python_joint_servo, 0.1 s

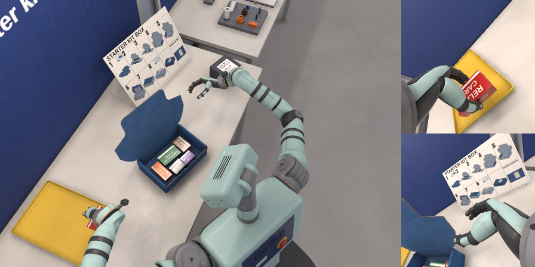R joints 54 63 -17 85 125 -62 67, 643 -237 980, -3 96 -29, 97 -4 -25, 50, tips 13 8 105, 18 71 105, 4 71 105. L joints 123 109 -112 137 82 -83 112, 462 371 907, 2 2 -100, -88 -47 -3, 47, tips 13 -9 104, 17 -68 105, 3 -69 105. Torso joints 143. Base. Camera -58 319 2137, 39 -33 -86, -64 -77 0
right.servo_j([0.946, 1.098, -0.292, 1.478, 2.183, -1.078, 1.169])
right.gripper.move(0.050)
right.move_thumb(0.013, 0.008, 0.105)
right.move_index(0.018, 0.071, 0.105)
right.move_middle(0.004, 0.071, 0.105)
left.servo_j([2.145, 1.904, -1.953, 2.382, 1.427, -1.447, 1.950])
left.gripper.move(0.047)
left.move_thumb(0.013, -0.009, 0.104)
left.move_index(0.017, -0.068, 0.105)
left.move_middle(0.003, -0.069, 0.105)
torso.move(0.143)
base.move(0.000, 0.000, 0.000)

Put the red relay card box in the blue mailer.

right.servo_j([0.945, 1.098, -0.291, 1.477, 2.184, -1.078, 1.168])
right.move_middle(0.004, 0.071, 0.106)
left.servo_j([2.168, 1.787, -1.900, 2.397, 1.501, -1.484, 2.002])
left.gripper.move(0.032)
left.move_thumb(0.014, -0.023, 0.103)
left.move_index(0.017, -0.059, 0.104)
left.move_middle(0.003, -0.063, 0.104)
